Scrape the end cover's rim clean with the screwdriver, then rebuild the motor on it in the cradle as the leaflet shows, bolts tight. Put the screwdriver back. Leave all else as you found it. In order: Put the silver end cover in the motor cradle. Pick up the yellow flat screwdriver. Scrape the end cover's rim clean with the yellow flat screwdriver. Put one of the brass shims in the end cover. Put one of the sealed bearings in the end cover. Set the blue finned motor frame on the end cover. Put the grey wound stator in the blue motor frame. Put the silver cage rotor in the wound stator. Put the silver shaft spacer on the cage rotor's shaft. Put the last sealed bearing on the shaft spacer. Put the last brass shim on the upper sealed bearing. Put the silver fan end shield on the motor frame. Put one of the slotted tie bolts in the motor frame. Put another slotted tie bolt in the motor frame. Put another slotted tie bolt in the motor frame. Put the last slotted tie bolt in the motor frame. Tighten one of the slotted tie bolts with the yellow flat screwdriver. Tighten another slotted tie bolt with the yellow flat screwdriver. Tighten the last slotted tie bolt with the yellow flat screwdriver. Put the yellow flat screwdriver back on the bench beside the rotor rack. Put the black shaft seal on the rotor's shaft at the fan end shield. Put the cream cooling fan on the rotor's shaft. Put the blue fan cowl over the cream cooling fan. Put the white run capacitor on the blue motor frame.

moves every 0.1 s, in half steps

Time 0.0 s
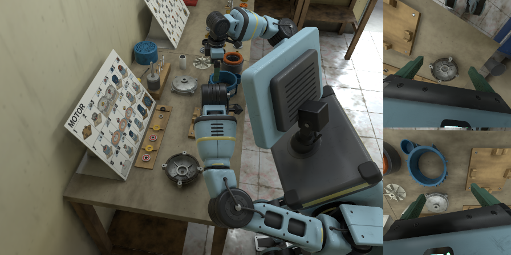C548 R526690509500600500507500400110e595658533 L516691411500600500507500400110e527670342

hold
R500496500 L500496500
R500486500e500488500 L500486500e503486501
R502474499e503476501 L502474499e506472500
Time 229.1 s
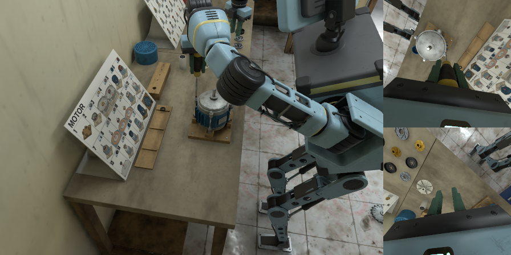C548 R550673556500600500565500424024e612637597 L507658467498599488400498494029e532616402

L495490504
L499484503502480499500
L502484499500442500500
L504490499500418500500e507486508
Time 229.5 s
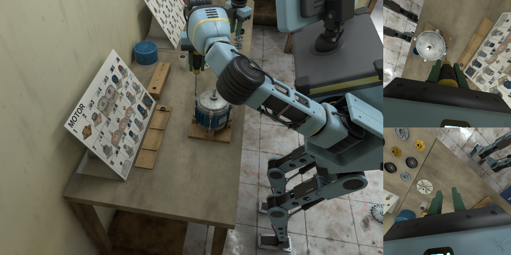C548 R550672556500600500565500424024e612637597 L506656468500599488401498486029e533616403

L504490500500404500500e509486505
L505490502500400500500e508486503
L505490502500398500500e506488498
L508492503502398499500e507484491
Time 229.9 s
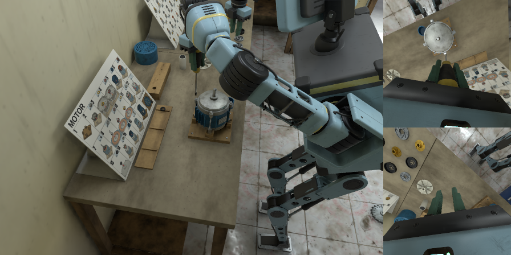C548 R550672556500600500565500424024e612636597 L507654468507599491438498422029e534612403

L510494503502398499500e507484486
L510496504500400500500e505488485
L511496506500402500500e504490483
L509498505500402500500e507486480
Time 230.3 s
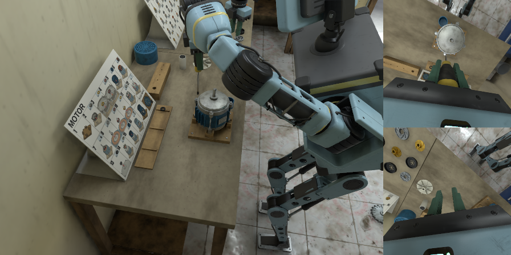C548 R550672556500600500565500424024e612637597 L509653469511599499509498400029e536609400

L509498505502400499500e511480478
L509496505502398499500e515474479
L508498503500398500500e518472480
L509498505500402500500
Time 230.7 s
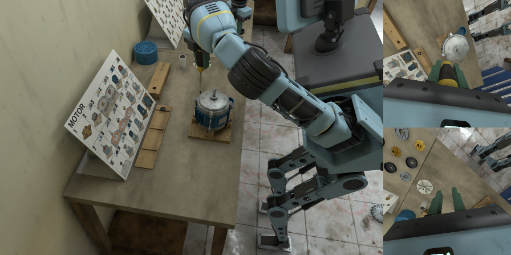C548 R550672556500600500565500424024e612637597 L511652469509599508576499435029e539604395

L509500505500404500500e526466490
L505500502500418500500e518478491
L503498501500438500500
L502500499502462499500
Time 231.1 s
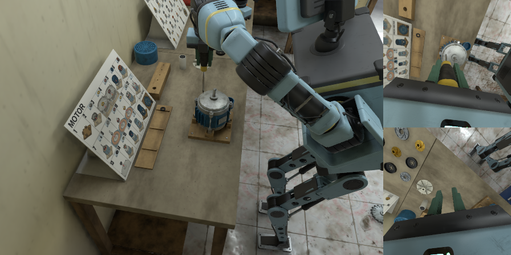C548 R550673556500600500565500424024e612637597 L512652470502599512600499490029e543599393

L500500500500484500500
hold
hold
hold
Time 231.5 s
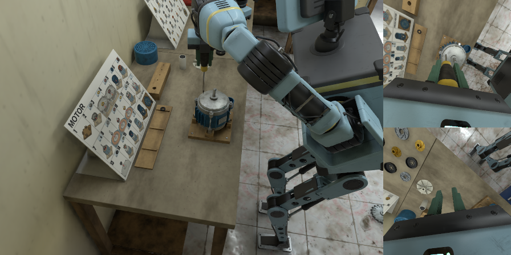C548 R550673556500600500565500424024e612637597 L512652470502599512600499498029e543599393

L492504507496500500500
L483508517488500498500
L473514524482500499500
L471520525480500499500
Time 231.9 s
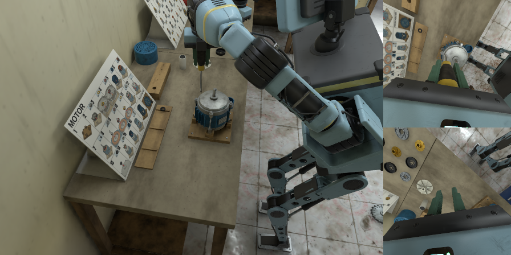C548 R550672556500600500565500424024e612637597 L509654473503600504600497498029e542601402

L482522514482500499500
L493522503487502501500
L499516498
L500510500
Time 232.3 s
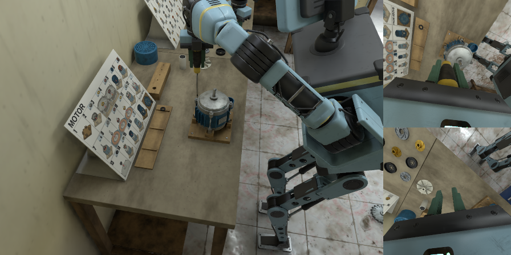C548 R550673556500600500565500424024e612637597 L506658474503600494600497497029e541604410

L500506500
L498506501
L496508501
L494506500
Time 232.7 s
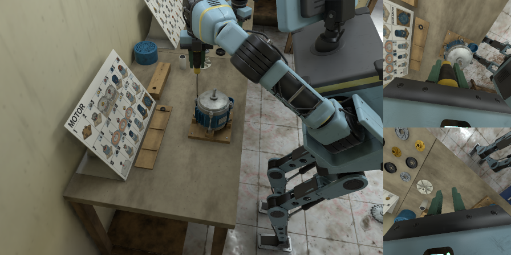C548 R550672556500600500565500424024e612637597 L506659475503600494600497497029e541605410

L494506500500500500500
L492506501
L492506501
L492506501
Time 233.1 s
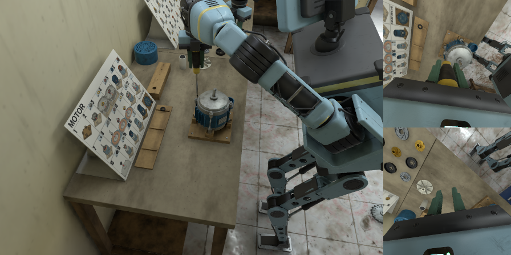C548 R550673556500600500565500424024e612637597 L506659475505600494600495498029e540606411

L490506502
L489506500
L489506500
L487506501
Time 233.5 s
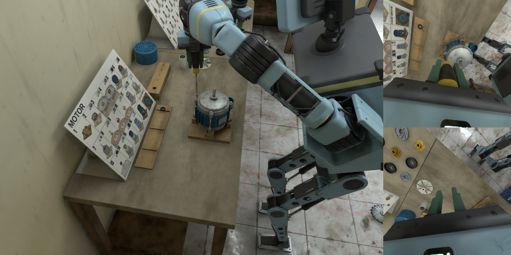C548 R550672556500600500565500424024e612637597 L505659475506600494600494498029e540606412

hold
L490506502
L489506500
L489506500
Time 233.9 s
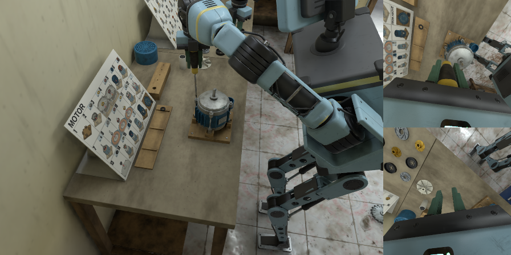C548 R550672556500600500565500424024e612637597 L504659475506600493600494498029e540607412

L496506500502510506500
L503508501502520506500
L506508500502524506500
L506508500501524504500
